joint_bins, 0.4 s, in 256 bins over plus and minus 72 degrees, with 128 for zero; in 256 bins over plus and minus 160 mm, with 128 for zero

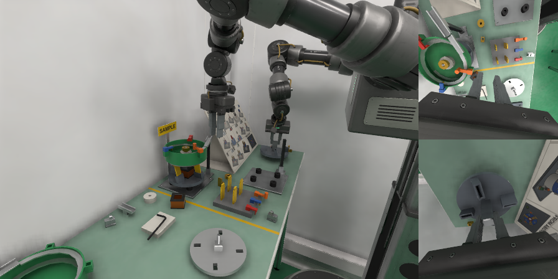R joints 100 5 -133 123 -71 -10 -80, 404 -220 87, 10 -37 -93, 97 25 0, 24. L joints 115 35 -116 112 -72 14 55, 495 258 242, 0 1 -100, -94 34 1, 24. Torso joints 828. Base. Camera 183 844 442, 47 -82 -32, -86 -50 1

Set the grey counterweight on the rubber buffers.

130 126 143 104 129 155 154 0 128 127 128 128 128 128 128 56 128 128 128 128
